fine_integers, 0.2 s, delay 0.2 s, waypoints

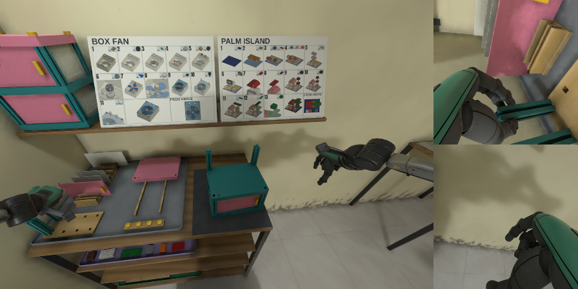R 439 -436 992, 3 6 -100, 92 -39 0, 44, tips 15 6 125, 15 87 125, 6 43 75, -10 40 66, -21 39 60. L 459 585 900, 1 64 -77, -100 1 0, 15, tips 15 -31 124, 24 -61 125, 7 -61 125, -10 -41 58, -21 -40 53. Base. Head -6 36. Camera 101 -9 1426, 79 -9 -61, -11 -99 0
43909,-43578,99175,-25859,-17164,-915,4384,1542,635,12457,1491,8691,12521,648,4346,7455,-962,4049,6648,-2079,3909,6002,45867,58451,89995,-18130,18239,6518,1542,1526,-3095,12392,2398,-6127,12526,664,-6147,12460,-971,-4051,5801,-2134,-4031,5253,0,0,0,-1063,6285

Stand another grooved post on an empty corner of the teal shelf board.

43932,-43561,99191,-25858,-17165,-917,4419,1527,639,12460,1479,8748,12526,649,4349,7462,-966,4056,6648,-2068,3905,6001,45880,58394,90662,-17976,18335,6460,145,1609,-4218,12061,2286,-5458,12324,633,-5692,12271,-973,-4134,5716,-2109,-4060,5201,-7,-33,-7,-1062,6283
